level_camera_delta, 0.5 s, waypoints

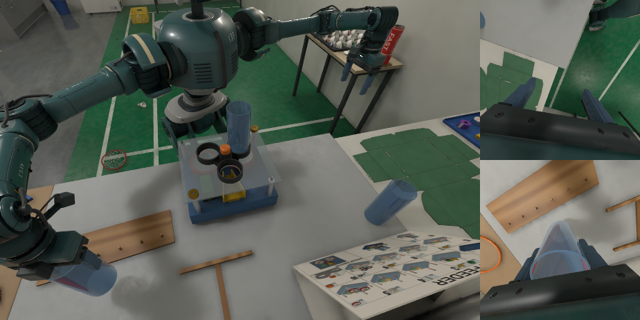R -344 497 130, 0 100 0, 100 0 9, 71. L 420 413 727, 0 100 0, -38 0 93, 90. Base. Camera 693, 1 76 65, 100 -1 0

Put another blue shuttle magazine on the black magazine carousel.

R549389574500515500494 L500500500 B500500500
